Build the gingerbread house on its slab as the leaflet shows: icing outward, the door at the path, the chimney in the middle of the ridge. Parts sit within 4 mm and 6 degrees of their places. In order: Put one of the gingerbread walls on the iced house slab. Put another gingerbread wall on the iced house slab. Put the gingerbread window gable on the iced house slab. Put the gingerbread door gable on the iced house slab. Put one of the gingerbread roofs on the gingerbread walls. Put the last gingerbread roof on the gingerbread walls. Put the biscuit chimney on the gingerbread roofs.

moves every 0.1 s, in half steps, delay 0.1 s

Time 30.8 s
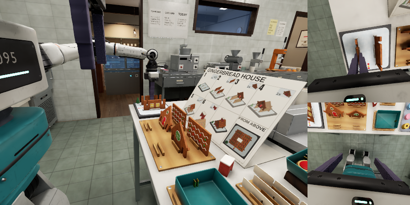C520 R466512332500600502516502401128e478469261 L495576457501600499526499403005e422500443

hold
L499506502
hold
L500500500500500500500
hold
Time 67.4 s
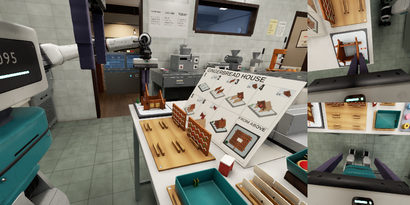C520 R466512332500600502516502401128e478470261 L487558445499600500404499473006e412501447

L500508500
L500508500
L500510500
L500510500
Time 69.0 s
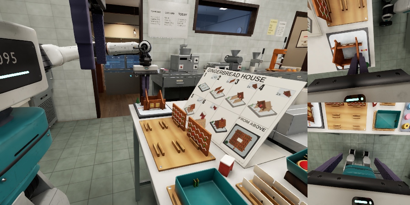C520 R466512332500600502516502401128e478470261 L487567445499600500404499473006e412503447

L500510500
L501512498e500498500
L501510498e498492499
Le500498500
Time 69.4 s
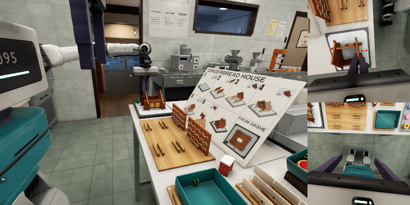C520 R466512332500600502516502401128e478469261 L487569445499600500404499473006e412504447

L500502500
L499504502
L502504501
L500502500
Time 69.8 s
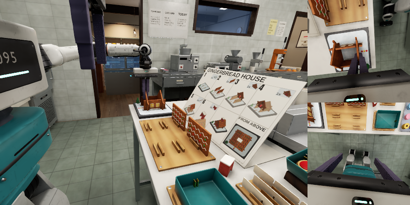C520 R466512332500600502516502401128e478469261 L487570445499600500404499473006e412504447

L500502500
hold
L500502500
L500504500
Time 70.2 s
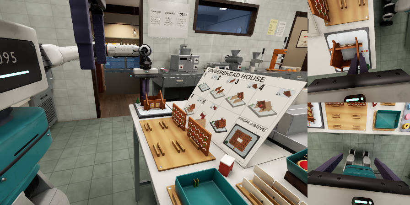C520 R466512332500600502516502401128e478469261 L487571445499600500404499473006e412504447

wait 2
L500504500499498502522
hold
L500504500500500500500
hold
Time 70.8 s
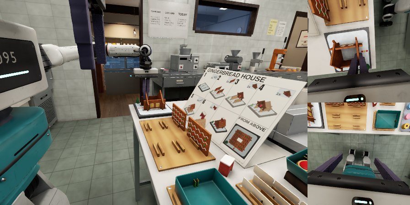C520 R466512332500600502516502401128e478469261 L487571445498600500404498472006e412504447

hold
hold
hold
hold
L498484499
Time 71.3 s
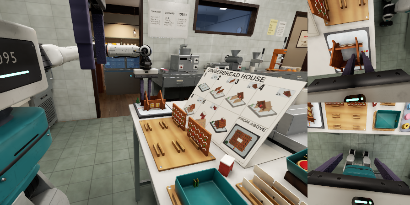C520 R466512332500600502516502401128e478469261 L487571445499600500404499473028e412504447

L498470499
L500464500
L500464500
L498464499
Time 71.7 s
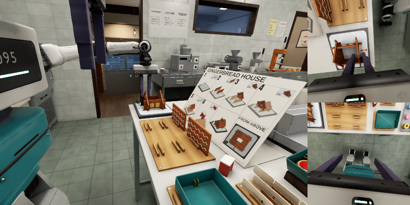C520 R466512332500600502516502401128e478469261 L487565445499600500404499473028e412503447

L498464499
L501464498
L503466497
L505472491
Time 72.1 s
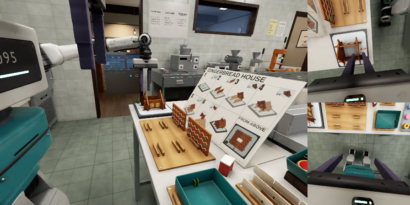C520 R466512332500600502516502401128e478469261 L487557445499600500404499473028e412501447

L511482483
L517488470
L523490459e523480489
L529492449e533482486
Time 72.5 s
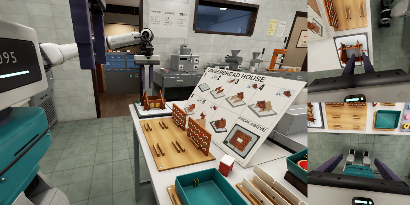C520 R466512332500600502516502401128e478469261 L490553440499600500404499473028e415499445

L535494443e538486484
L539496438
L544494431
L549496422
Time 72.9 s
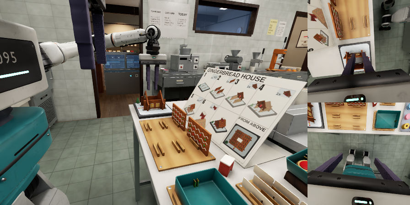C520 R466512332500600502516502401128e478469261 L498551427498600500404498473028e424495442

L551500416
L552502414498502499500
L553504413
L554506415e559488447
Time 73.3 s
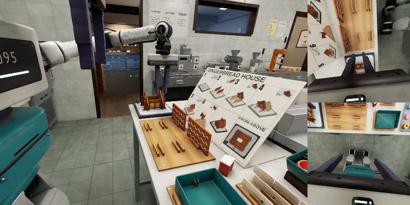C520 R466512332500600502516502401128e478469261 L509551408498600499404498473028e437492433

L554504415501500498500
L554504415
L553508417
L552510421
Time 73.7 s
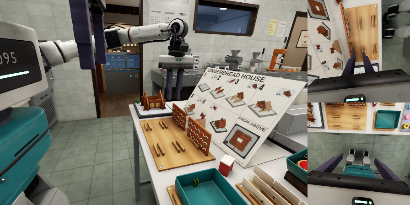C520 R466512332500600502516502401128e478469261 L521553389498600500404498473028e451491420

L551510423
L547512428
L543512433
L539516439
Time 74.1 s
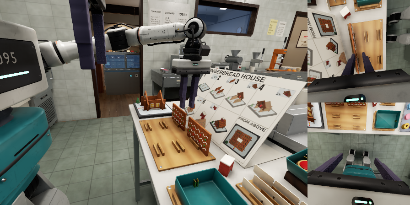C520 R466512332500600502516502401128e477469261 L532555372498600500404498473028e462492403

L534518446501502498500
L528520457
L522520468
L511520483
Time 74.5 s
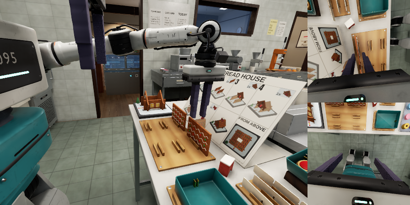C520 R466512332500600502516502401128e478469261 L539559361498600500403498474028e468496388

L504518495
L502516501
L502518501
L500524500
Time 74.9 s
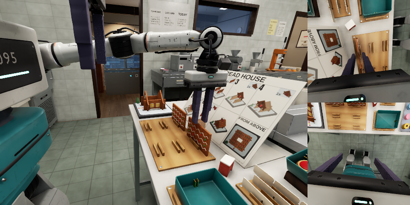C520 R466512332500600502516502401128e478469261 L540563360499600500403499474028e469498385

L499530502
L499532502
L502530501
L502520501
